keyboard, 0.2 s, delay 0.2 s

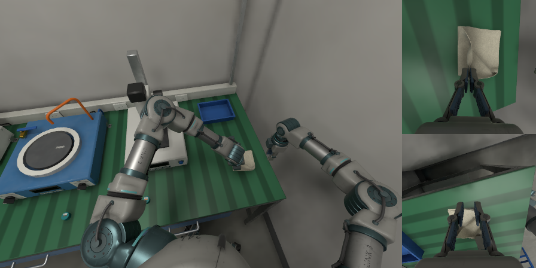R 338 747 407, 0 100 0, -2 0 -100, 22. L 179 781 379, 25 93 26, 97 -26 0, 3. Base. Camera 1638, 0 81 58, 100 0 0

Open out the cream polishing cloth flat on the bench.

R> a21 f13 w20 q1 L> z3
